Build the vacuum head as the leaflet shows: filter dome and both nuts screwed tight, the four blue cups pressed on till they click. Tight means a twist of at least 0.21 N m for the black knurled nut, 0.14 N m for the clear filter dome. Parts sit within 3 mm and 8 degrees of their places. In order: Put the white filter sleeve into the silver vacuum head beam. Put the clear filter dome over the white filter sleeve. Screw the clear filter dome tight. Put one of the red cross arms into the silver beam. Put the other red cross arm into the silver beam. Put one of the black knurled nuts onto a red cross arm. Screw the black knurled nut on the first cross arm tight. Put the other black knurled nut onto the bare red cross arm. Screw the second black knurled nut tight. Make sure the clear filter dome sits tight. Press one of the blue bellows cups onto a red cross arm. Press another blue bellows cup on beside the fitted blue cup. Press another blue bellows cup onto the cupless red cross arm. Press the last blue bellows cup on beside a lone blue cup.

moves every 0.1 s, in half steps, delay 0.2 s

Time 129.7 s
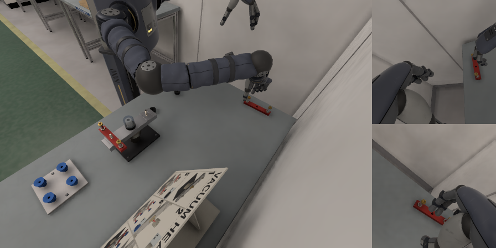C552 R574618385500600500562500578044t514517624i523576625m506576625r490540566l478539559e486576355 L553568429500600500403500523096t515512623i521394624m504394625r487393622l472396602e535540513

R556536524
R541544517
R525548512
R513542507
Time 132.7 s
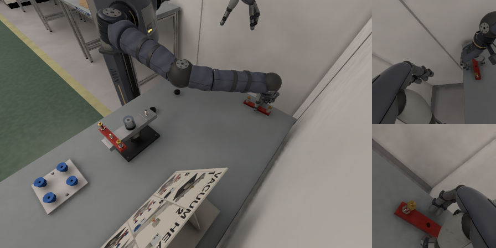C552 R591641392501600500562500579044t514517624i523576625m506576625r490540566l478539559e500586371 L553568429500600500403500523096t515512623i521394624m504394625r487393622l472396602e535540513

R500502500
R500502498
hold
hold
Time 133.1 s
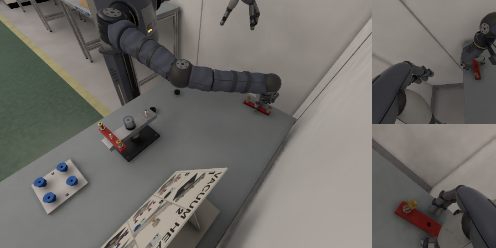C552 R591642392501600500562500579044t514517624i523576625m506576625r490540566l478539559e500587371 L553568429500600500403500523096t515512623i521394624m504394625r487393622l472396602e535540513

hold
R500502500
R498504500
R498504500
hold
R500502502
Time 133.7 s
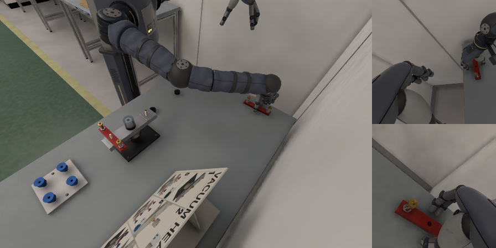C552 R591642392501600500562500579044t514517624i523576625m506576625r490540566l478539559e500587371 L553568429500600500403500523096t515512623i521394624m504394625r487393622l472396602e535540513

R500504502
R500504502
R500500500
hold
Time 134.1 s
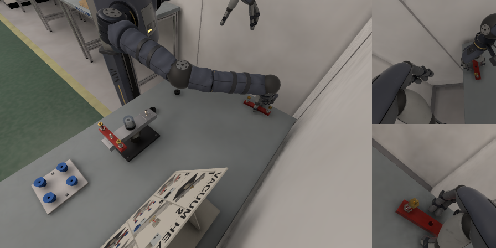C552 R591643392501600500562500579044t514517624i523576625m506576625r490540566l478539559e500587371 L553568429500600500403500523096t515512623i521394624m504394625r487393622l472396602e535540513

hold
Rt501501500
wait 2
Rt501502500i500499500m500499500
Rt500505500i500495500m500495500
R500498500t500505500
Rt500505500i500495500m500495500
Rt500504500i500495500m500495500
Rt500504500i500495500m500495500
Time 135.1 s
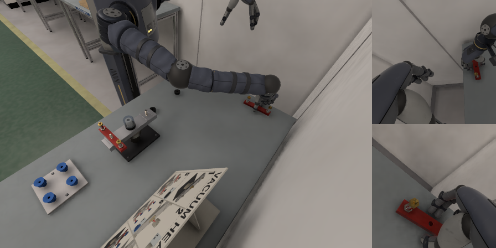C552 R591643392501600500562500579035t515522624i523571625m506572625r490540566l478539559e500587371 L553568429500600500403500523096t515512623i521394624m504394625r487393622l472396602e535540513

Rt500504500i500495500m500495500
Rt500505500i500495500m500495500
Rt500505500i500495500m500495500
Rt500505500i500495500m500495500
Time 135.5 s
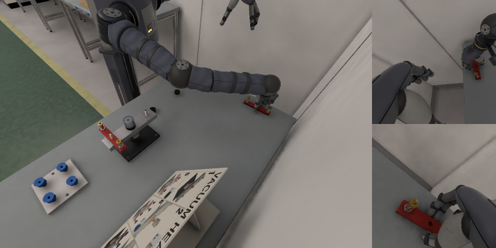C552 R591643392501600500562500579025t515526625i523566625m506566625r490540566l478539559e500587371 L553568429500600500403500523096t515512623i521394624m504394625r487393622l472396602e535540513

Rt500504499i500498499m500498499
Rt500511497i499495498m500496498r500500498l501500498
Rt501517494i499493497m499493496r500500497
Rt501518494i499492497l501500497
Ri499491498m499491497r500500497
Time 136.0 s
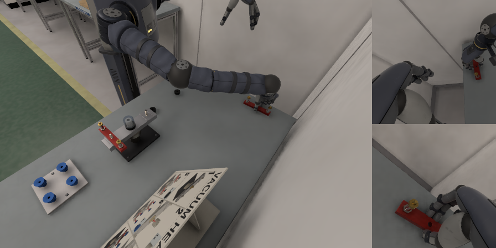C552 R591643392501600500562500579020t515528625i524563625m507563625r490540565l479539558e500587371 L553568429500600500403500523096t515512623i521394624m504394625r487393622l472396602e535540513

Rm500491497r500500497l500500498
Rl500500498
Rr500500497l500500498
hold
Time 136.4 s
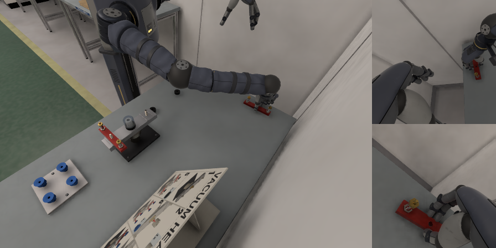C552 R591643392501600500562500579019t515529624i524563626m506563625r490540561l479539556e500587371 L553568429500600500403500523096t515512623i521394624m504394625r487393622l472396602e535540513

Rr500501497l500501498
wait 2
R500490502t502517495i498491497r500501498l500501498
R498478502
R496464502
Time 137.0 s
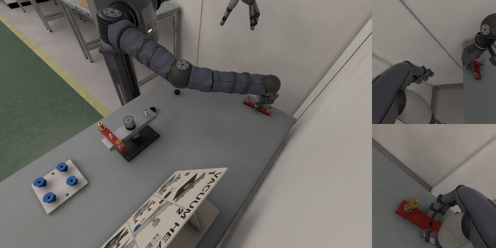C552 R591643392501600500562500579019t515529624i524563626m507563625r490541558l479541553e500587371 L553568429500600500403500523096t515512623i521394624m504394625r487393622l472396602e535540513

R490454501i499491497r499501499
R480448498
R472450494
R461460485
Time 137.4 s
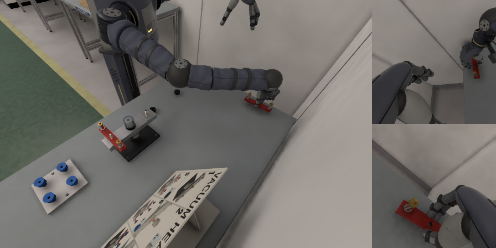C552 R589635392501600500562500579019t515529624i523563625m507563625r490542556l478541551e497583367 L553568429500600500403500523096t515512623i521394624m504394625r487393622l472396602e535540513

R450470478500502502500
R444478476e446484450
R442480477
R439482481
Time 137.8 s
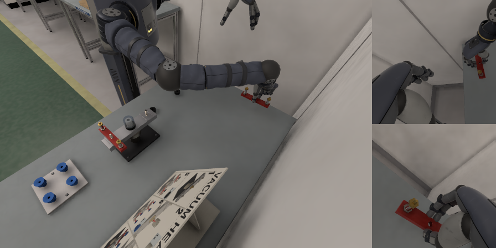C552 R580627388501600499562500578019t515529624i523563625m507563625r490542556l478541551e487580357 L553569429500600500403500523096t515512623i521394624m504394625r487393622l472396602e535540513

R439482483502502500500
R441484481
R441482479
R441478479
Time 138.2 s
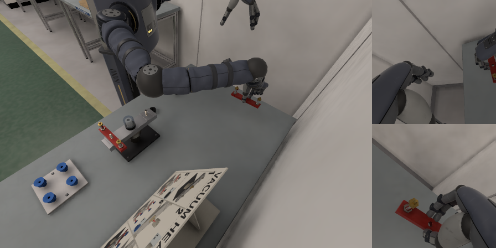C552 R567623384501600500563500578019t516529624i523563625m507563625r490542556l478541551e475579348 L553568429500600500403500523096t515512623i521394624m504394625r487393622l472396602e535541513

R443474482500502500500
R443476484
R441478483
R439478483500500502500e441484481
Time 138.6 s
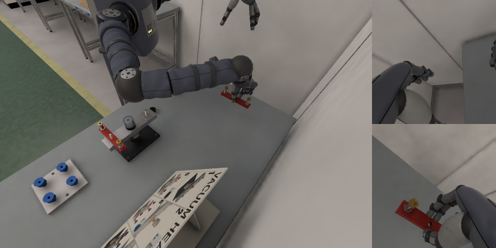C552 R554619380501600500564499577019t516529624i523563625m507563625r490542556l478541551e462577342 L553568429500600500403500523096t515512623i521394624m504394625r487393622l472396602e535541513

R439480483500502502500
R441480483
R443480482
R443478482
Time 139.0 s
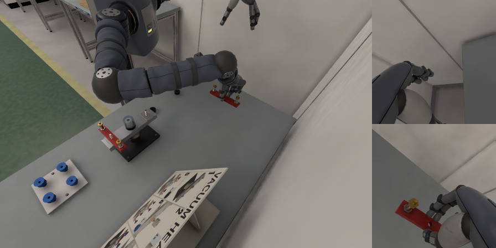C552 R541614376501600499565500576019t516529624i523563625m507563625r490542556l478541551e449574339 L553568429500600500403500523096t515512623i521394624m504394625r487393622l472396602e535540513

R441478481500502500500
R441476481
R439476481
R439480481500502502500
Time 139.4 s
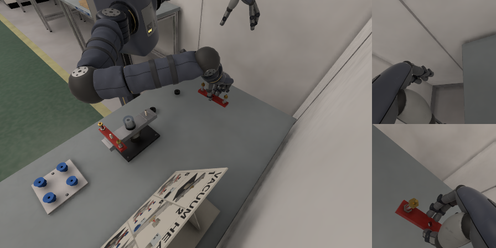C552 R528610372501600499565500576019t516529624i523563625m507563625r490542556l478541551e436573338 L553569429500600500403500523096t515512623i521394624m504394625r487393622l472396602e535540513

R441484481
R439490483
R437496485
R435498485
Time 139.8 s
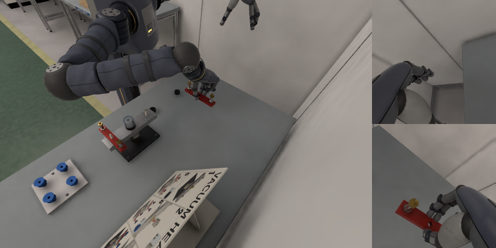C552 R515606368501600499566500575019t515529624i523563625m507563625r490542556l478541551e422571339 L553568429500600500403500523096t515512623i521394624m504394625r487393622l472396602e535540513

R437496487
R437496487
R437498485e436498521
R437498485e442502524
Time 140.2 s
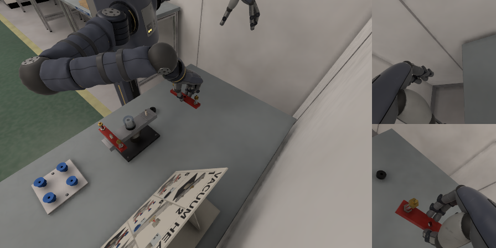C552 R500605365501600499566500575019t515529624i523563625m507563625r490542556l478541551e407569342 L553568429500600500403500523096t515512623i521394624m504394625r487393622l472396602e535540513

R439498487
R439500485
R437502485
R435502485
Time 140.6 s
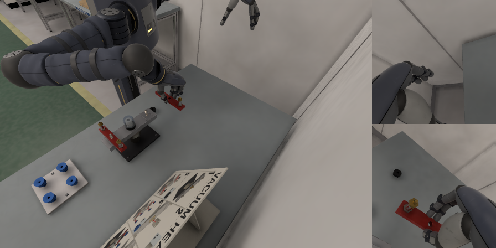C552 R487605362501600499566500575019t516529624i523563625m507563625r490542556l478541551e394569349 L553568429500600500403500523096t515512623i521394624m504394625r487393622l472396602e535540513

R437502487
R449506488
R465510491
R476512494
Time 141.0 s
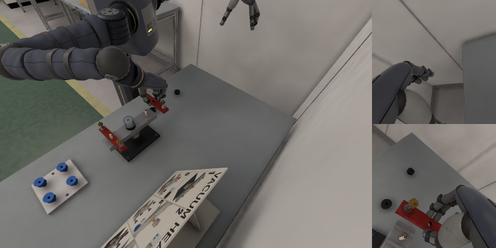C552 R473606359501600499566500575019t516529624i523563625m507563625r490542556l478541551e383568356 L553568429500600500403500523096t515512623i521394624m504394625r487393622l472396602e535540513

R484510495
R492504497
hold
hold
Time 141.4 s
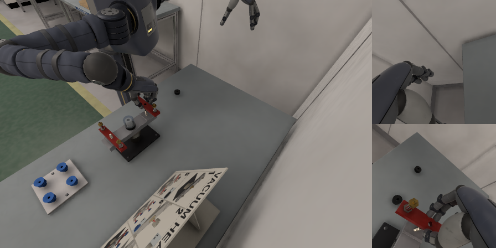C552 R468609357501600499566500575019t516529624i523563625m507563625r490542556l478541551e380568359 L553568429500600500403500523096t515512623i521394624m504394625r487393622l472396602e535540513

hold
R500502502
R498506502
R498508502
R498506500
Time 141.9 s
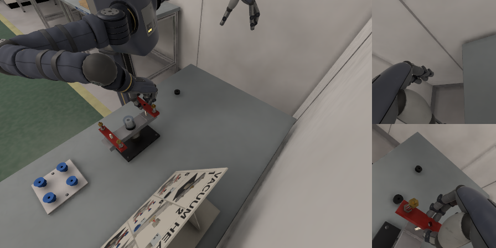C552 R468609357500600499566500575019t516529624i523563625m507563625r490542556l478541551e379568359 L553568429500600500403500523096t515512623i521394624m504394625r487393622l472396602e535540513

R500506500
R500506500
R500508502
R500508502
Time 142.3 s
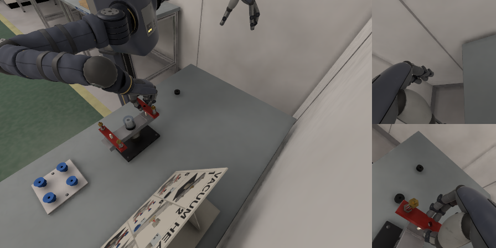C552 R468611357500600499566500575019t516529624i523563625m507563625r490542556l478541551e379568359 L553568429500600500403500523096t515512623i521394624m504394625r487393622l472396602e535540513

hold
R500502500
R500502500
R500502500
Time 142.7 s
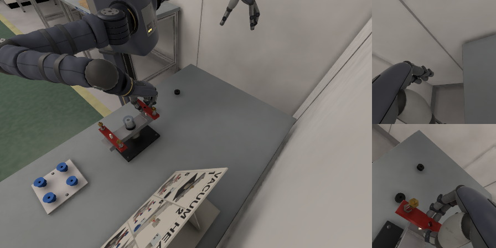C552 R468612357500600499566500575019t516529624i523563625m507563625r490542556l478541551e379568359 L553568429500600500403500523096t515512623i521394624m504394625r487393622l472396602e535540513

hold
R500502500
hold
hold
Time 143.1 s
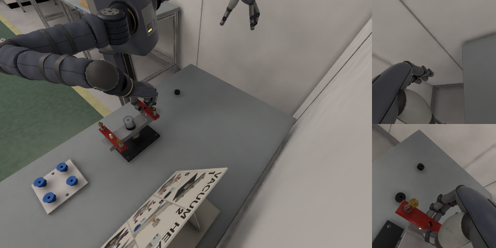C552 R468613357500600499566500575019t516529624i523563625m507563625r490542556l478541551e379568359 L553568429500600500403500523096t515512623i521394624m504394625r487393622l472396602e535540513

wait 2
R500498502500498500500
R500500502
R500502500
hold
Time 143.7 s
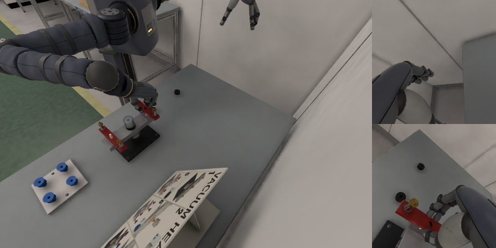C552 R468613357500600499565500576019t516529624i523563625m507563625r490542556l478541551e379568359 L553568429500600500403500523096t515512623i521394624m504394625r487393622l472396602e535540513

hold
R500500500
hold
R500502500
hold
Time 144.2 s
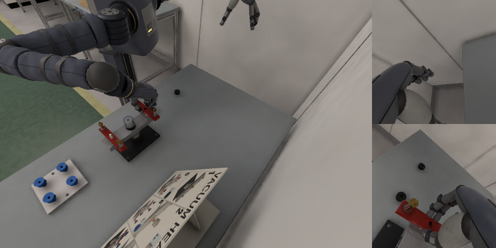C552 R468614357500600499565500576019t516529624i523563625m507563625r490542556l478541551e379568359 L553568429500600500403500523096t515512623i521394624m504394625r487393622l472396602e535540513

R500500500
R500500500
R500502500
hold
R500500500
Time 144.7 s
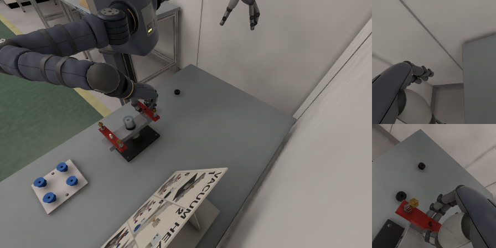C552 R468615357500600499565500576019t516529624i523563625m507563625r490542556l478541551e379568359 L553568429500600500403500523096t515512623i521394624m504394625r487393622l472396602e535540513

R500502500
hold
R500502500
R500502502
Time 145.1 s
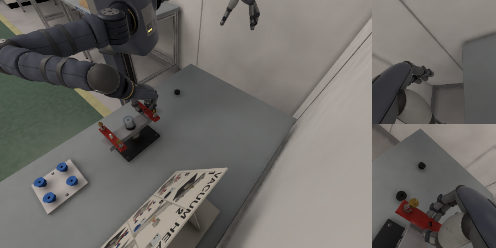C552 R468615357500600499565500576019t516529624i524563625m507563625r490542556l478541551e379568359 L553568429500600500403500523096t515512623i521394624m504394625r487393622l472396602e535540513

R500502502
R500502500
R500502500
R500502502
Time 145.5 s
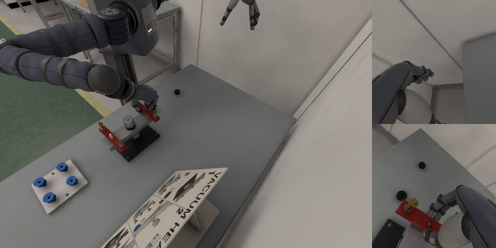C552 R468616357500600499565500576019t516529624i524563625m507563625r490542556l478541551e379568359 L553568429500600500403500523096t515512623i521394624m504394625r487393622l472396602e535540513

R500504502
R500504500
R500502500
R500502500
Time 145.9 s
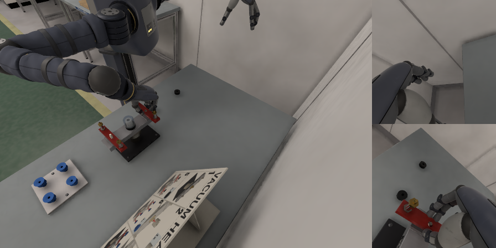C552 R468617357500600499565500576019t516529624i524563625m507563625r490542556l478541551e379568359 L553568429500600500403500523096t515512623i521394624m504394625r487393622l472396602e535540513

hold
R500502500
R500502500
R500502500
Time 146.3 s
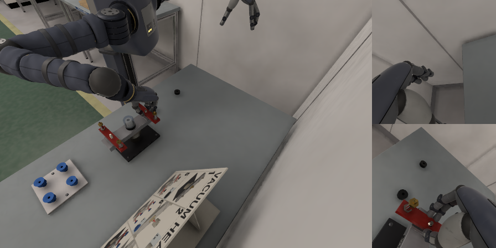C552 R468617357500600499565500576019t516529624i524563625m507563625r490542556l478541551e379568359 L553568429500600500403500523096t515512623i521394624m504394625r487393622l472396602e535540513

R500502500
R500502500
hold
R500500502
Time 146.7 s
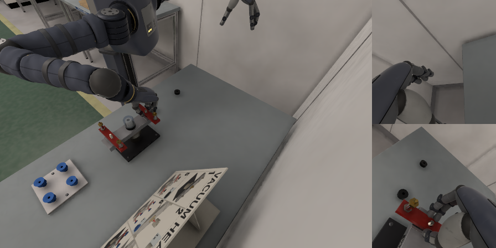C552 R468618357500600499565500576019t516529624i524563625m507563625r490542556l478541551e379568359 L553568429500600500403500523096t515512623i521394624m504394625r487393622l472396602e535540513

R500502502
R500504502
hold
R498502502
